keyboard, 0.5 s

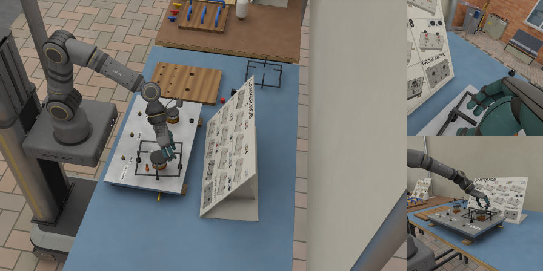R -69 1128 898, 34 94 -2, -4 0 -100, 27, tips 13 19 104, 20 58 105, 5 58 105. Base. Camera 1229, 2 76 65, 100 -3 0

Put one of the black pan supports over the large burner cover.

> x5 thumb 1 2 0 index 1 0 0
